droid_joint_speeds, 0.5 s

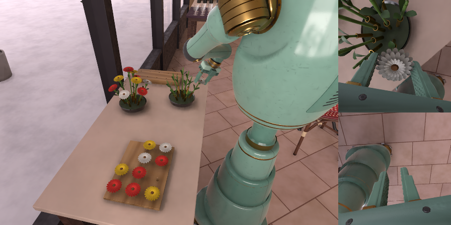R joints 37 67 -75 124 78 -86 77, 274 -298 1004, 0 0 -100, 14 -99 0, 22. L joints 53 -1 -90 64 67 -107 97, 444 32 953, 27 34 -90, -12 -92 -38, 56. Torso joints 548. Base. Camera -379 645 1551, 69 -35 -63, -45 -89 0

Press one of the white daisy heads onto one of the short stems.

[0.00, 0.00, 0.00, 0.00, 0.00, 0.00, 0.00, 0.80, -0.01, 0.01, -0.01, -0.04, -0.04, 0.07, -0.05, 0.58, 0.000, 0.000, 0.000, 0.000]
